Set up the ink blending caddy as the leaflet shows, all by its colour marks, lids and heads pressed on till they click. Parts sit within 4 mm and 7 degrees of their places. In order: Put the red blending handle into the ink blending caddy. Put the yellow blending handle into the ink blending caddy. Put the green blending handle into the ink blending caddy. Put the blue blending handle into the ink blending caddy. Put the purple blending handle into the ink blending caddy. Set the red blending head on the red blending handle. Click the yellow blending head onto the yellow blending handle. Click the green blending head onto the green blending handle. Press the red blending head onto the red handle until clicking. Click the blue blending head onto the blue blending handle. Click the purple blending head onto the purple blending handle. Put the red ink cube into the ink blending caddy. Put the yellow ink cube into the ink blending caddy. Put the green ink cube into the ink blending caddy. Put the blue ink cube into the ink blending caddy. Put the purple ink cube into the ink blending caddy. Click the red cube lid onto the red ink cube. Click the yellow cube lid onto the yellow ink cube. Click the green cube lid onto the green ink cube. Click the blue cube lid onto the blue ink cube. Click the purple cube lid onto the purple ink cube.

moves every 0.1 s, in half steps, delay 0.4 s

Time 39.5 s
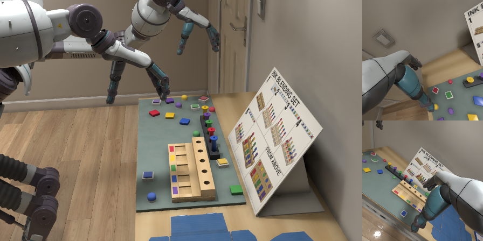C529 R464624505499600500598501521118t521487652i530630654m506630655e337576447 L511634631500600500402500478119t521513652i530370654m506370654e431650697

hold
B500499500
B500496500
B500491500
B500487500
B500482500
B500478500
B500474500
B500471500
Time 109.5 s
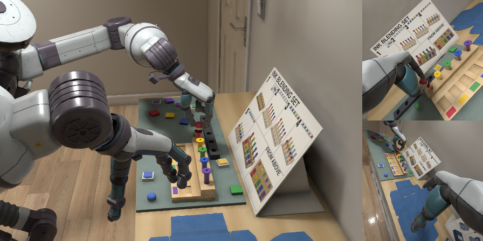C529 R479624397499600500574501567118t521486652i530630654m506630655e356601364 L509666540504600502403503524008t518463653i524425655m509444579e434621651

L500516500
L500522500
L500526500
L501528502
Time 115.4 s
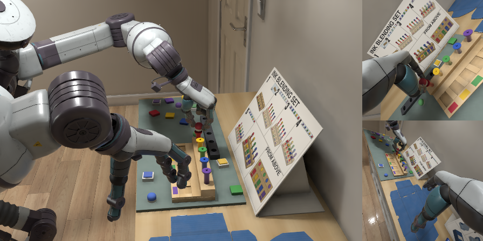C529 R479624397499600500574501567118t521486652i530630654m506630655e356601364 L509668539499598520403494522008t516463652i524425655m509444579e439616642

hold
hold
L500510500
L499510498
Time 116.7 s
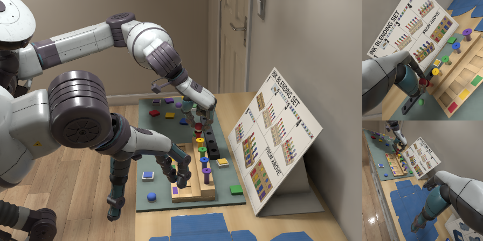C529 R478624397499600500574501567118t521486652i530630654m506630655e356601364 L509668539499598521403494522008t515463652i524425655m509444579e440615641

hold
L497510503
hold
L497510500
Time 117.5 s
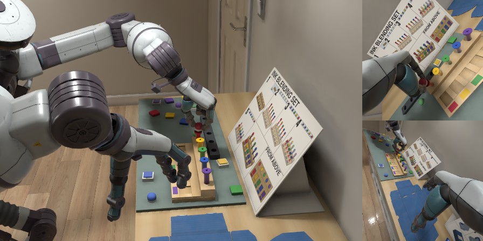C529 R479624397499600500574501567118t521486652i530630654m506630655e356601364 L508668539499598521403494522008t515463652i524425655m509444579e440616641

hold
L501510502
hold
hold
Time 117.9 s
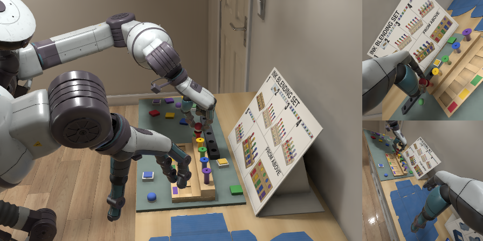C529 R479624397499600500574501567118t521486652i530630654m506630655e356601364 L508668539499598521403494522008t515463652i524425655m509444579e440616641

hold
L500502500
L500496500
Lt507472491
hold
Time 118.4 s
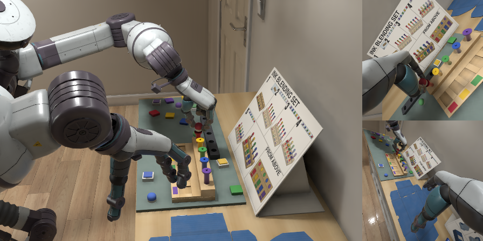C529 R478624397499600500574501567118t521486652i530630654m506630655e356601364 L508668539499598521403494522008t515463652i524425655m509444579e440616641

L497500500
L496500498
hold
hold
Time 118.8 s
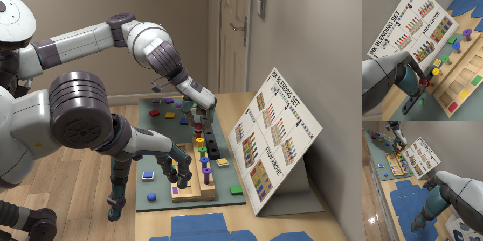C529 R479624397499600500574501567118t521486652i530630654m506630655e356601364 L508667539498598521403494522008t516464653i524425655m509444579e440615641

L500502500e498494501
L500506500
L500506500
L500506500
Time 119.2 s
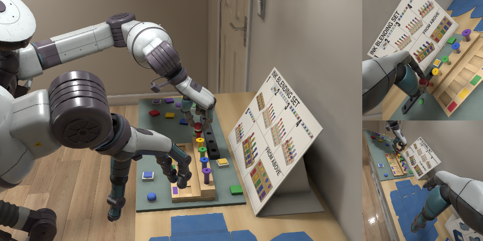C529 R479624397499600500574501567118t521486652i530630654m506630655e356601364 L508667539499598521403494522008t515463652i524425655m509444579e440615641

hold
L500504500
hold
hold
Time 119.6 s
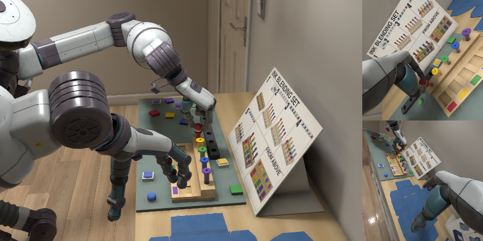C529 R479624397499600500574501567118t521486652i530630654m506630655e356601364 L508668539498598521403494522008t515463652i524425655m509444579e440615641

L500508500
L500514500
L500516500
L500516500
L501516502
L501516502
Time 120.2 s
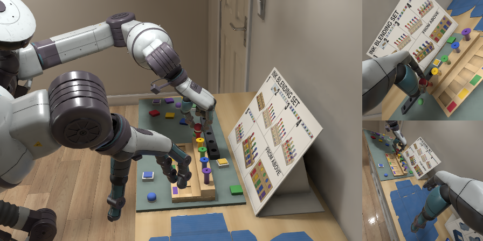C529 R479624397499600500574501567118t521486652i530630654m506630655e356601364 L508668539499598521403494522008t515463652i524425655m509444579e440615641

hold
hold
L498508501
L498504501t506479494i503521492
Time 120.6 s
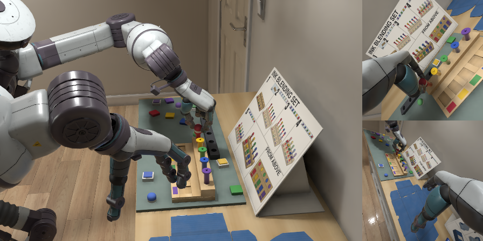C529 R478624397499600500574500567118t521486652i530630654m506630655e356601364 L508669539499598521403494522008t514463652i524425655m509444579e440616641

L501502502t502493499i501507498
Lt499500500i501500500
Lt500501500i500499500
hold
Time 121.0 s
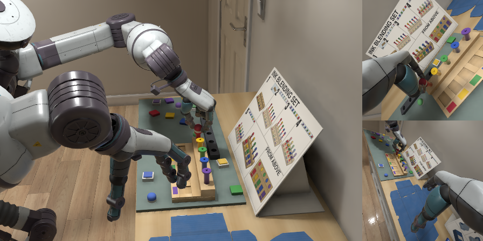C529 R478624397499600500574501567118t521486652i530630654m506630655e356601364 L508669539499598521403494522008t515463652i524425655m509444579e440616641

Lt501500500i499500500
Lt501502500i500498500
L500502500t503506500i499491500m500501503
Lt506507500i499490499m500500505
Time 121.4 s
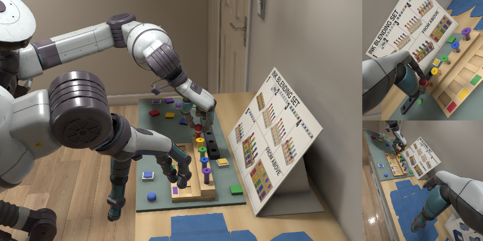C529 R479624397499600500574501567118t521486652i530630654m506630655e356601364 L508669539499598521403494522011t514465653i524423655m509444579e440616641

Lt506503501i499494500m500500507
Lt504499501m500500507
Lm500500507
L500498500m500502505
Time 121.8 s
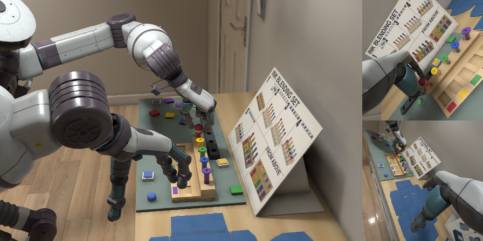C529 R479624397499600500574501567118t521486652i530630654m506630655e356601364 L508669539498598521403494522018t516469653i524417655m509445580e440616641

L500488500m500501504
L500476500
L499462506e496478501
L497456518e487470513
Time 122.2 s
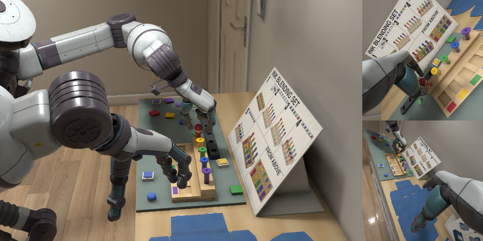C529 R479624397499600500574501567118t521486652i530630654m506630655e356601364 L508669539498598521403494522020t521470654i523414655m509445590e440616641

L494458549497500500500
L490468581
L489480606494500499500e443510587
L490492616492500499500e434516592
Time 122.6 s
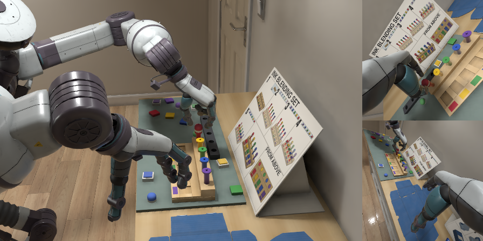C529 R479624397499600500574501567118t521486652i530630654m506630655e356601364 L508664539499598521403494522019t521470654i523414655m509446592e440614641

L488500617492500499500e425516594
L487502615493500501500
L488500614494500499500
L490504616493500501500e419528578
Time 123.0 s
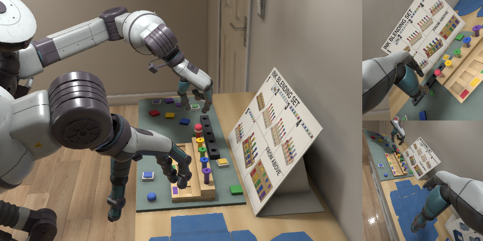C529 R479624397499600500574500567118t521486652i530630654m506630655e356602364 L506658556499598519403495523019t521470654i523414655m509446592e432612653

L488506617492500499500e414520572
L488508617492500499500
L487510615493500498500
L487520615494500499500
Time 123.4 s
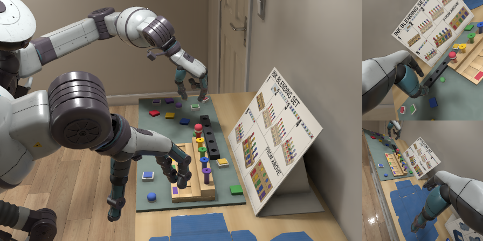C529 R479624397499600500574500567118t521486652i530630654m506630655e356601364 L504658578500599514403497523019t521470654i523414655m509446592e416617671

L490522613494500499500e415522551
L490526613493500498500e417520544
L489530611492500499500e420524538
L489532608493500498500e423524533
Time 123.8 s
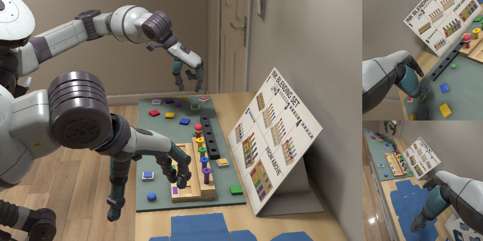C529 R478624397499600500574500567118t521486652i530630654m506630655e356600364 L501660601501600508403499523019t521470654i523414655m509446592e399622685

L488546604494498499500e431524527
L490556594494498499500e436522523
L493556573e455522514
L496554548e471520509
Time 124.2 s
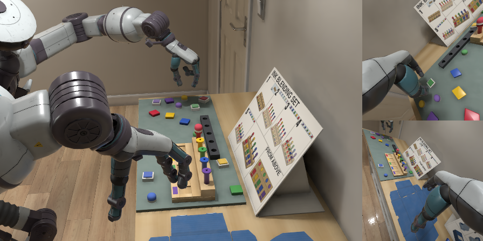C529 R479624397499600500574500567118t521486652i530630654m506630655e356601364 L499665623502600503403501524019t521470654i523414655m509446592e382626694

L498542525
L499532514
L500522503
L500514500
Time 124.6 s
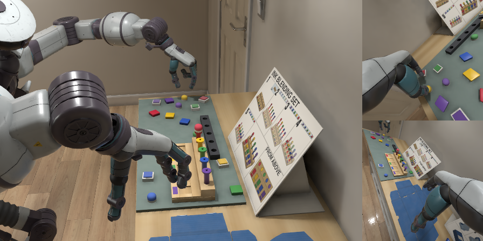C529 R479624397499600500574500567118t521486652i530630654m506630655e356601364 L497676640502600500403502523019t521470654i523414655m509446592e370631698

hold
L500502500
hold
hold
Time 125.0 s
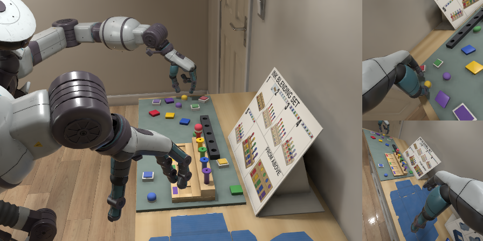C529 R479624397499600500574501567118t521486652i530630654m506630655e356601364 L497682643502600500403502523019t521470654i523414655m509446592e368634699

L499512498500502500500
L499524498
L499532498
L500528500
L500520500
L500514500
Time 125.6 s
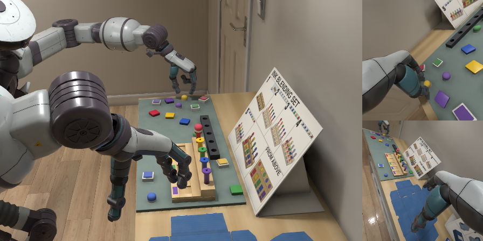C529 R479624397499600500574501567118t521486652i530630654m506630655e356601364 L497683643502600500403502523019t521470654i523414655m509446592e368634699

hold
L500504500
hold
Lt501495500i500505500
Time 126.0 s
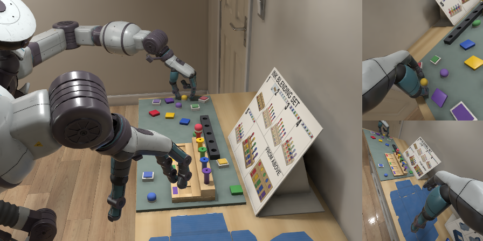C529 R479624397499600500574501567118t521486652i530630654m506630655e356601364 L497689643502600500403502524019t521470654i523414655m509446592e368636699

Lt500494500i500506500
Li500506500
Lt501493500i501506500
Lt501493499i501506500
Lt501492499i501506500
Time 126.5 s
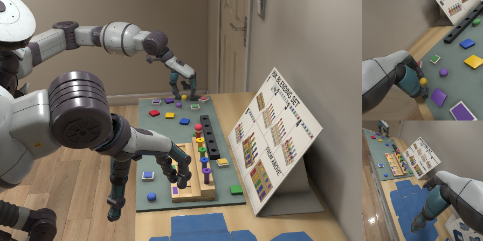C529 R479624397499600500574501567118t521486652i530630654m506630655e356601364 L497689643502600500403502524017t521469654i523416655m509446592e368636699

Lt500494499i500503499
Lt501490498i501507498m500500498
Lt501486496i501511496m500501496
Lt502484496i502512496
